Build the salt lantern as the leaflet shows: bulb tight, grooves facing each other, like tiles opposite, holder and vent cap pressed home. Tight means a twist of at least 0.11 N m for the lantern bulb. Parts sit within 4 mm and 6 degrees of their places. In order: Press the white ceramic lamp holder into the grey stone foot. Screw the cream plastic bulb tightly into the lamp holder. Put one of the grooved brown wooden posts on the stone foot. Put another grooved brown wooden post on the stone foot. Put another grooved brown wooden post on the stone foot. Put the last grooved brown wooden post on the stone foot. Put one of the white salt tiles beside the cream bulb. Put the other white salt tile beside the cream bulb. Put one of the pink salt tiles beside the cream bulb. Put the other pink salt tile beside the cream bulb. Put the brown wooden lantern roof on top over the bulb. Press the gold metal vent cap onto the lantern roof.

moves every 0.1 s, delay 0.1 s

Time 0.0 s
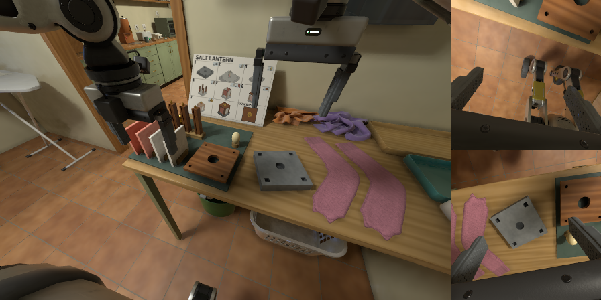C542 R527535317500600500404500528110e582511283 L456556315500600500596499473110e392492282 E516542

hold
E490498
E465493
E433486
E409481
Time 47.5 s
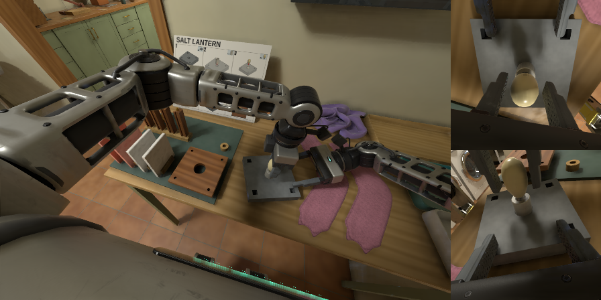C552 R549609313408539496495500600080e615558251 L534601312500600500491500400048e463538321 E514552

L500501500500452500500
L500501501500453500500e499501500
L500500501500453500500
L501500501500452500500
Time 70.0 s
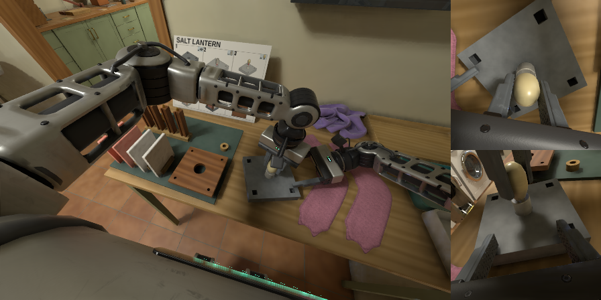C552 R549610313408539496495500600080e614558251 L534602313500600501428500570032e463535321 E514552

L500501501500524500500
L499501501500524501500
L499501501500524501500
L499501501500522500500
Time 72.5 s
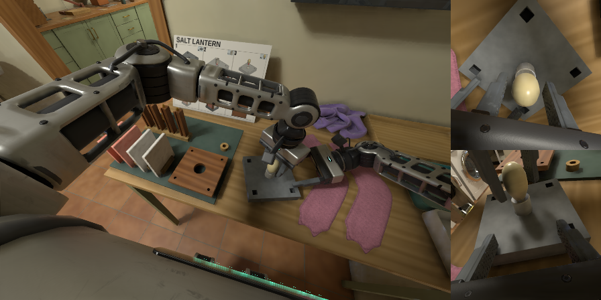C552 R549609313408539496495500600080e615558251 L534602312500600501428500570048e463535321 E514552

L500501500500455500500
L500500500500455500500
L500500500500455500500e500499500
L501500500500455500500
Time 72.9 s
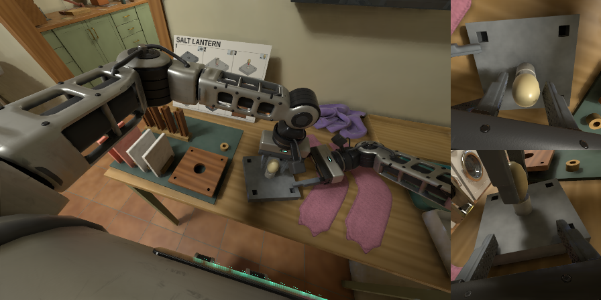C552 R549609313408539496495500600080e615558251 L534602312500600501400500508048e463536321 E514552

L501500500500456500500
L500500501499456500500
L500500501499455500500e500501500
L500501501500455500500
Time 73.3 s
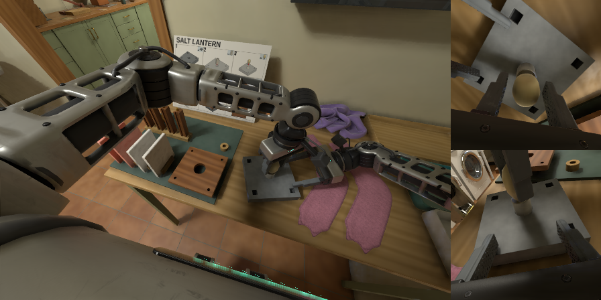C552 R549610313408539496495500600080e614558251 L534602312500600500413500450048e463537321 E514552

L500501500500455500500
L500501500500455500500
L500501500500455500500e500501500
L500501499500455500500
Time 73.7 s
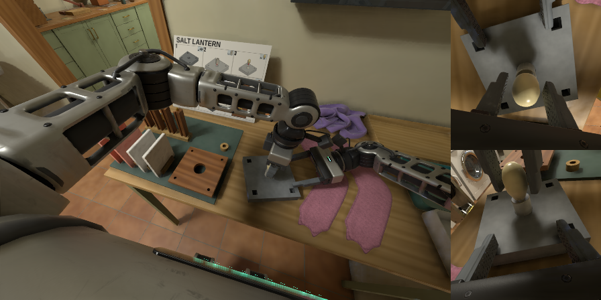C552 R549609313408539496495500600080e615558251 L534602312500600500465500406048e463538321 E514552

L500500500500455500500
L501500501499455500500
L500500501499455500500e500501500
L500500500500456500500
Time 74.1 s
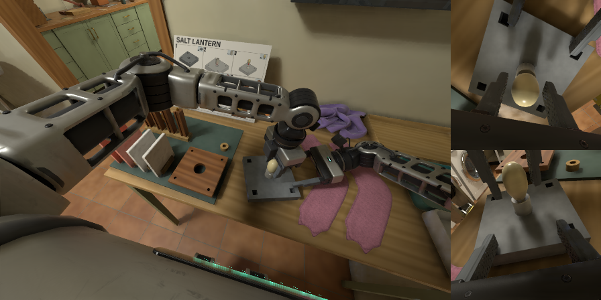C552 R549609313408539496495500600080e615558251 L534602312500600499533499406048e463539321 E514552

L500500500500456500500
L501501500500455500500
L501501501500455500500e502503499
L500501501500455500500
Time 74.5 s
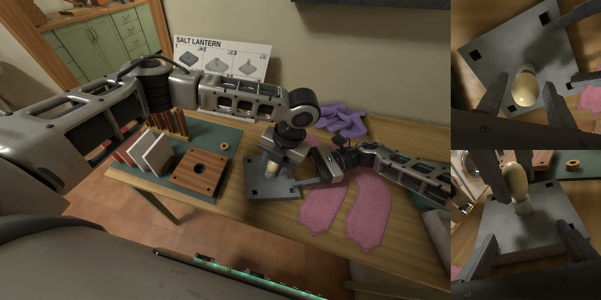C552 R549609313408539496495500600080e615558251 L534602312500600499585499448048e463540321 E514552

L500501501500455500500
L500501500500456500500e500502500
L500500500500461500500
L500500500500468500500
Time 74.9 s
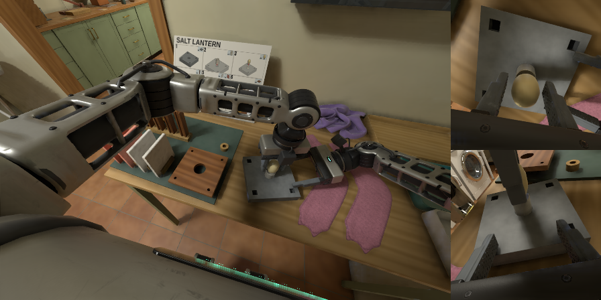C552 R549609313408539496495500600080e615558251 L534602312500600500599500514048e463542321 E514552

L500500500500477500500
L500500500500486500500
L500500500500494500500
hold
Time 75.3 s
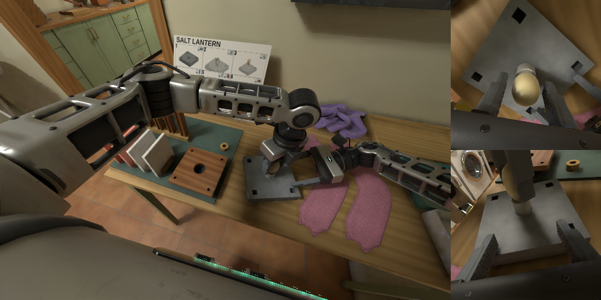C552 R549609313408539496495500600080e615558251 L534602312501600500587500549048e463543321 E514552

hold
L501500501500500500497
hold
L500500500500500500497
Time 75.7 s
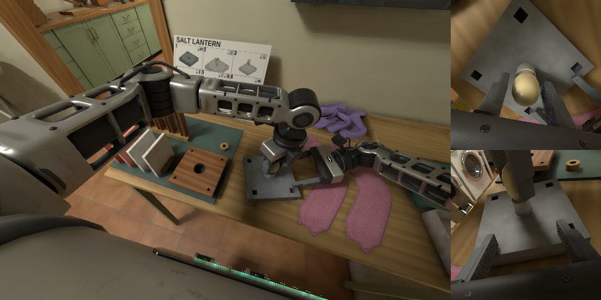C552 R549609313408539496495500600080e615558251 L534602312501600500587499550045e463543321 E514552

hold
L500501501500500500497
hold
L500500500500500500497
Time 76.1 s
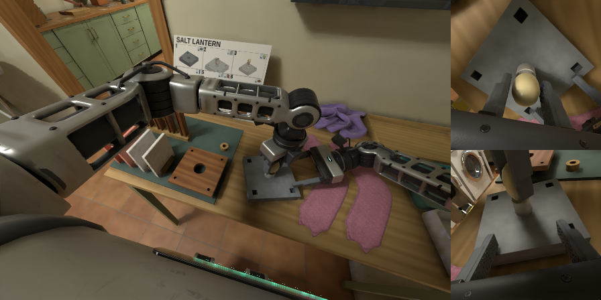C552 R549609313408539496495500600080e615558251 L534602312501600500587499550039e463543321 E514552

L500500500
L500500501500500500497
hold
L500500501500500500497
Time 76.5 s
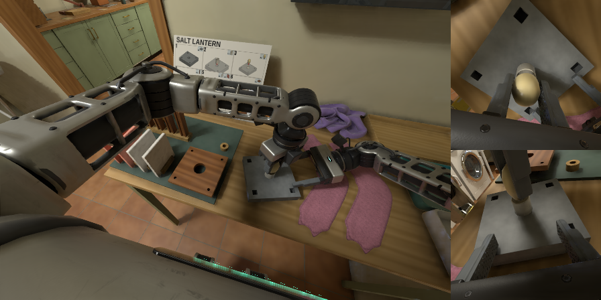C552 R549609313408539496495500600080e615558251 L534602312501600500587499550033e462543321 E514552

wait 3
L500500500500502500500
L500500500500505500500
L501500500500509500500
L501500500500513500500
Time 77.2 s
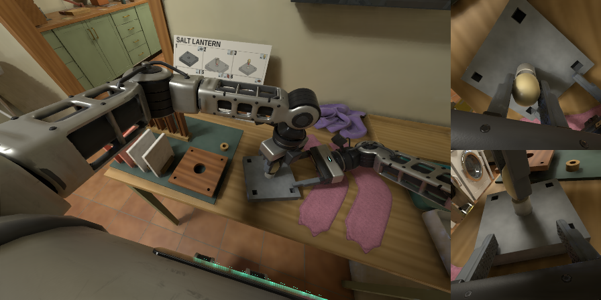C552 R549609313408539496495500600080e615558251 L534602312501600500590499543032e462543321 E514552

L501499500499517500500
L500499500499519500500
L500500500500520500500e499494501
L501500500500520500500
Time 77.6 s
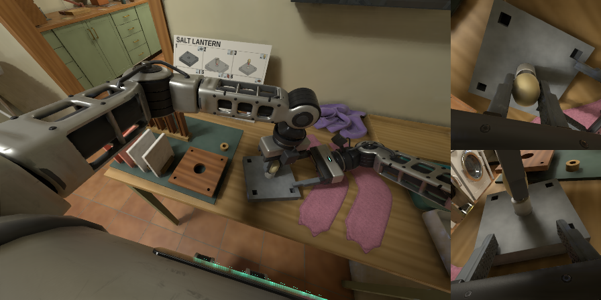C552 R549609313408539496495500600080e615558251 L534602312501600500599499516032e462541321 E514552

L501500500500520500500
L501500500500521500500
L501500500500521500500
L501500500500520500500
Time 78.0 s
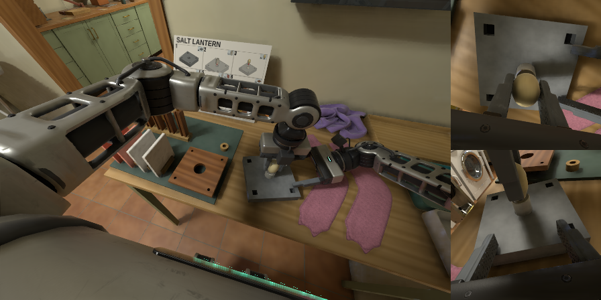C552 R549610313408539496495500600080e615558251 L534602312500600500599500489032e463541321 E514552

L500500501500520500500
L500500501500521500500
L500500501500520500500
L500500501500520500500
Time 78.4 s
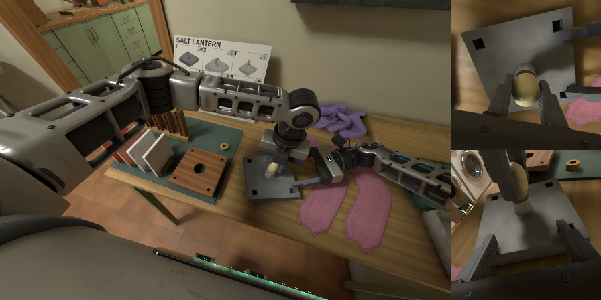C552 R549610313408539496495500600080e615558251 L534602312500600500589500455032e463541321 E514552

L500499501500520500500
L500499501500520500500e499494501
L500500501500518500500
L500500501500514500500
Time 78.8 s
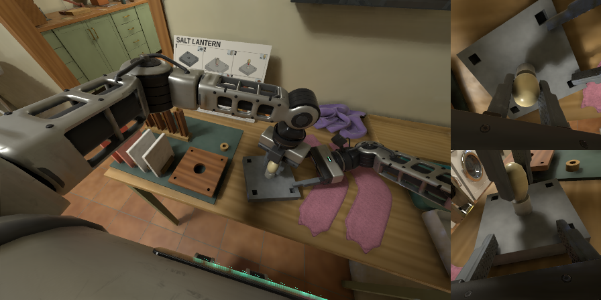C552 R549609313408539496495500600080e614558251 L534602312500600499572499430032e463539321 E514552

L500500501500510500500
L500500501500506501500
hold
hold
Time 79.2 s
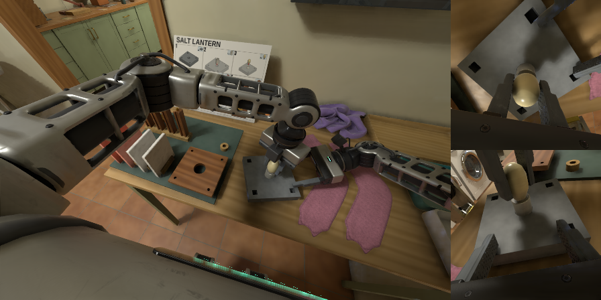C552 R549609313408539496495500600080e615558251 L534602312500600499564499423032e463539321 E514552

L500500501500503500500
L500500501500506500500
L500500501501510500500
L500500500501515500500
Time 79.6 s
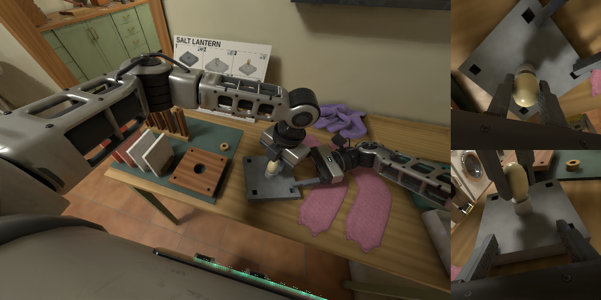C552 R549609313408539496495500600080e615558251 L534602312500600499559499419032e463539321 E514552

L500500500500519500500
L500500501500521500500
L500500501500522500500
L500500501500523500500
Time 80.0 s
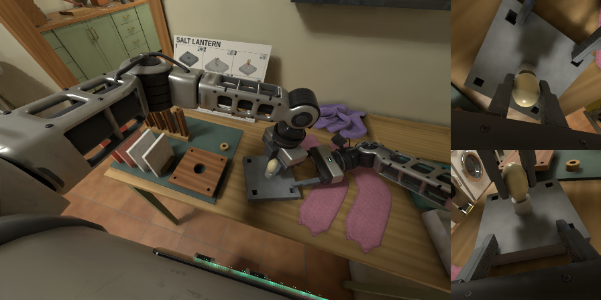C552 R549609313408539496495500600080e615558251 L534602312500600499533499406032e463539321 E514552

L500500501500523500500
L500500501501522500500
L500500500501522501500e502494500
L500500500500522501500
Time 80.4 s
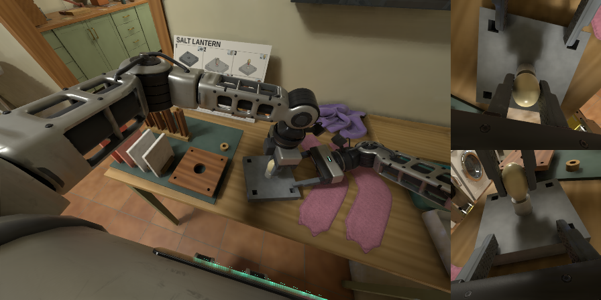C552 R549609313408539496495500600080e615558251 L534602312500600499499499400032e463539321 E514552

L500500501500521500500
L500500501500518500500
L500500501500512500500
L501500500501507500500
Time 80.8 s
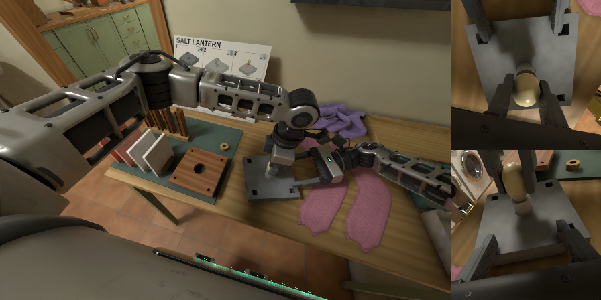C552 R549610313408539496495500600080e614558251 L534602312499600499470499405032e463538321 E514552

L501500500501504500500
hold
hold
L500500501500501500500
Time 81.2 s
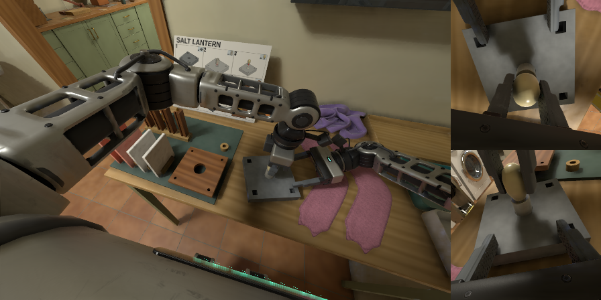C552 R549610313408539496495500600080e614558251 L534602312499600500466500406032e463538321 E514552

L500500501500503500500
L500500501500505500500
L500500501500507500500
L500500500500506500500
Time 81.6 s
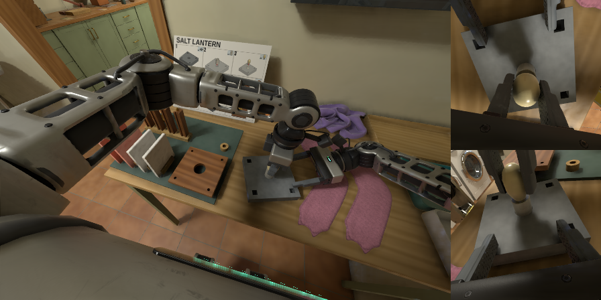C552 R549610313408539496495500600080e614558251 L534602312499600500461499408032e463538321 E514552

L500500500500504500500
hold
hold
L500500500500500500518
